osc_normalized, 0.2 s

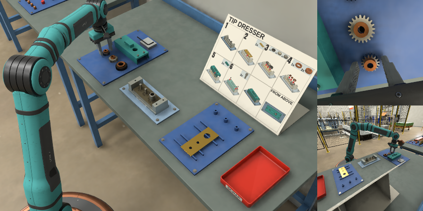R 784 231 32, 0 0 -100, -94 35 0, 45. Camera -177 -740 1018, 56 40 -72, 52 -85 -7

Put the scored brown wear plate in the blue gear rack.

[-0.015, -0.028, 0.203, -0.005, 0.004, 0.000, 0.13]
